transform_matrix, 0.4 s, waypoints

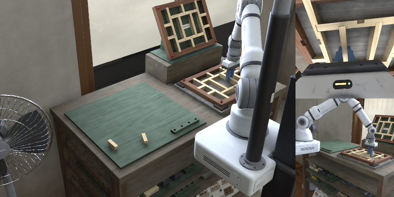R 526 -422 47, 2 0 -100, 1 100 0, 15. Camera -490 996 996, 65 -53 -54, -63 -78 1
matrix: -1.000 0.006 0.016 0.526 0.006 1.000 0.000 -0.422 -0.016 0.000 -1.000 0.047; gripper: 0.015

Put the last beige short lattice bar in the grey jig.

matrix: -1.000 0.000 0.014 0.527 0.000 1.000 -0.004 -0.422 -0.014 -0.004 -1.000 0.044; gripper: 0.000
